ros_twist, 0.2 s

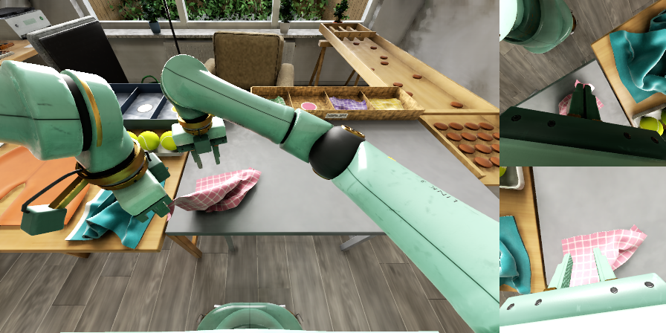R 510 113 857, 0 1 -100, 31 -95 -1, 37. L 352 170 905, 0 0 -100, 70 72 0, 2. Base. Head 0 52. Camera 216 0 1206, 62 0 -78, 0 -100 0

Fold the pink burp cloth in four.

right_twist: {linear: {x: -0.019, y: 0.057, z: -0.078}, angular: {x: -0.05, y: -0.04, z: -0.25}}
right_gripper: {position: 0.037}
left_twist: {linear: {x: -0.003, y: -0.005, z: -0.002}, angular: {x: 0.00, y: 0.00, z: 0.51}}
left_gripper: {position: 0.003}
cmd_vel: {linear: {x: 0.000, y: 0.000}, angular: {z: 0.00}}
head: {pan: 0.00, tilt: 0.00}
